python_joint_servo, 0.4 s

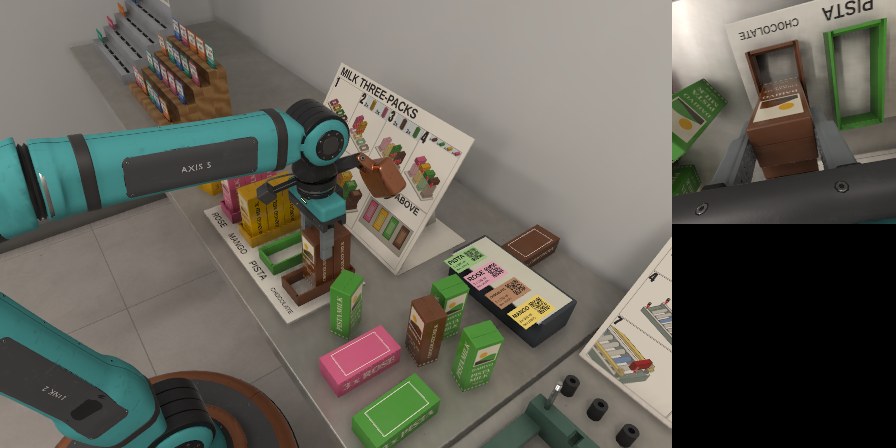R joints 0 -25 123 0 83 -1, 399 1 110, -1 0 -100, -3 100 0, 48. Base. Camera 80 -555 694, 42 64 -64, 84 -54 0
arm.servo_j([-0.006, -0.437, 2.142, -0.004, 1.444, -0.019])
arm.gripper.move(0.048)
base.move(0.000, 0.000, 0.000)

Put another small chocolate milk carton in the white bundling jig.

arm.servo_j([-0.005, -0.437, 2.150, -0.003, 1.436, -0.020])
arm.gripper.move(0.044)
